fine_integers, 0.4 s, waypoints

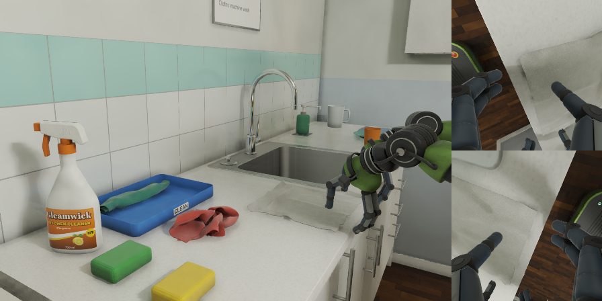R 534 -83 35, 27 11 -96, -89 -35 -29, 74, tips 0 -46 146, 12 45 147, -12 45 147. L 531 97 35, 27 -10 -96, 89 -34 29, 74, tips 0 46 145, 12 -45 147, -12 -45 147. Base. Camera 339 912 381, 53 -82 -24, -84 -55 1
53357,-8305,3501,-23889,16256,-2378,7384,0,-4602,14571,1151,4521,14674,-1152,4464,14660,53087,9748,3537,23777,16370,2480,7417,0,4620,14544,1151,-4471,14665,-1152,-4541,14675,0,0,0

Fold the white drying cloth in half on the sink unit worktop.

53233,-8320,3226,-23967,16259,-2302,7431,0,-4546,14565,1151,4569,14676,-1152,4426,14650,52982,9746,3241,23774,16367,2504,7491,0,4673,14543,1151,-4538,14664,-1152,-4578,14675,-28,-4,-2
